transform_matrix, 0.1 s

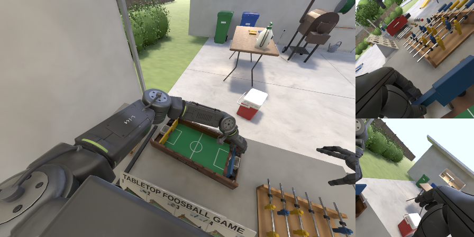R 429 -368 294, 38 14 -91, 86 30 41, 81, tips 13 -10 103, 18 89 104, 3 89 105, -11 90 102, -24 88 86. L 474 -139 128, -3 -3 -100, 6 100 -3, 5, tips 14 -28 105, 20 -46 106, 6 -46 105, -8 -36 47, -18 -35 43. Base. Camera 126 26 679, 62 24 -75, 36 -93 0
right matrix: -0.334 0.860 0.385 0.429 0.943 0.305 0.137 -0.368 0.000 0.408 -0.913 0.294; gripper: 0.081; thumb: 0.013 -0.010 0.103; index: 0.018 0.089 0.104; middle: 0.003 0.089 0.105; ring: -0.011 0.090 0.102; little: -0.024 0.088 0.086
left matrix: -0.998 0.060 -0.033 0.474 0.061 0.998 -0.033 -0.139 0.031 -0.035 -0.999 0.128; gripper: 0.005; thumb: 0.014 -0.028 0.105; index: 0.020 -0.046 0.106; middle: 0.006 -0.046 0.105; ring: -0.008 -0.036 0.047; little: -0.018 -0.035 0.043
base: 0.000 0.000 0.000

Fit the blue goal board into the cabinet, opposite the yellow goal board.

right matrix: -0.334 0.860 0.385 0.429 0.943 0.305 0.135 -0.367 -0.001 0.408 -0.913 0.294
left matrix: -0.998 0.059 -0.033 0.472 0.060 0.998 -0.033 -0.139 0.031 -0.035 -0.999 0.123; gripper: 0.000; thumb: 0.018 -0.047 0.098; index: 0.018 -0.034 0.102; middle: 0.005 -0.040 0.102
